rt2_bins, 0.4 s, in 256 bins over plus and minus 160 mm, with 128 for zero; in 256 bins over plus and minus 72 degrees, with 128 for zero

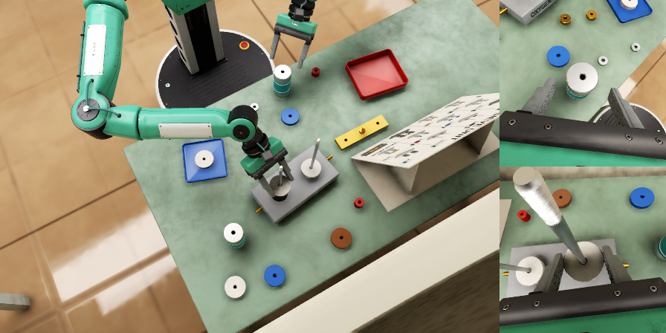R 763 -137 121, 66 12 -74, 18 -98 0, 56. L 442 86 131, 38 -55 -74, -82 -58 0, 78. Base. Camera 1042 -342 1155, -33 15 -93, 51 86 -5

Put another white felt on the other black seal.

0 128 128 100 128 128 128 146 128 128 128 128 128 128 75 128 128 128
